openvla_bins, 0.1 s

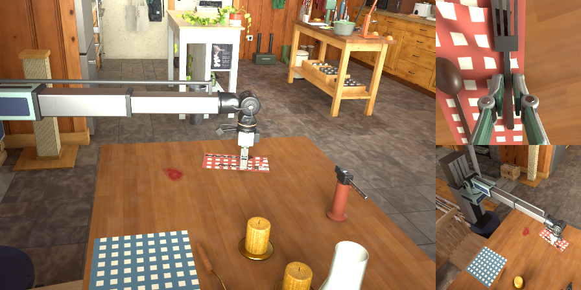R 91 67 1369, -5 91 42, -5 42 -91, 11. Base. Camera 1418, 5 -90 -43

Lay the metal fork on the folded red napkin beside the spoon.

127 124 131 128 128 128 0 128 128 128
